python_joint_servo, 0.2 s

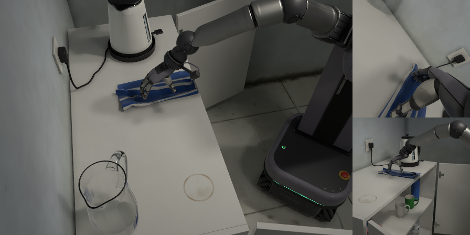R joints 131 17 -46 72 45 -28 -28, 527 -540 835, 1 -1 -100, 75 -67 2, 81, tips 12 -11 103, 18 89 104, 3 89 106, -11 90 103. Torso joints 586. Camera 1132 -78 1654, -52 -34 -78, -54 84 -1
arm.servo_j([2.289, 0.300, -0.803, 1.257, 0.787, -0.490, -0.482])
arm.gripper.move(0.081)
arm.move_thumb(0.012, -0.011, 0.103)
arm.move_index(0.018, 0.089, 0.104)
arm.move_middle(0.003, 0.089, 0.106)
arm.move_ring(-0.011, 0.090, 0.103)
torso.move(0.586)

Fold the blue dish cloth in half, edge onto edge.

arm.servo_j([2.298, 0.344, -0.748, 1.272, 0.791, -0.435, -0.556])
arm.move_thumb(0.013, -0.010, 0.104)
arm.move_ring(-0.011, 0.090, 0.102)
